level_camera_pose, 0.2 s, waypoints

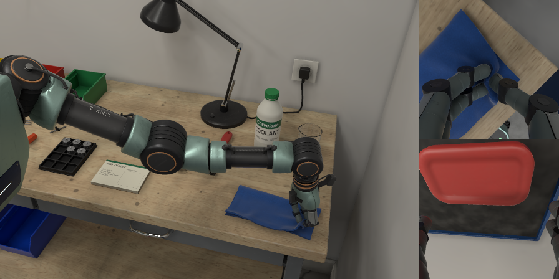R 56 674 141, 29 93 -23, 29 15 95, 126, tips 0 -75 146, 12 74 147, -12 74 147. L 257 841 762, 15 98 10, 36 4 -93, 0, tips 0 8 146, 12 -7 147, -12 -8 146. Camera 877, 1 61 80, 100 -1 0
R514669285529593477529515595126t500500500i500500500m500500500 L564710441515598510536504407000t500500500i500500500m500500500

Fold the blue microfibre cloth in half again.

Lt500488493i500510495m500507497
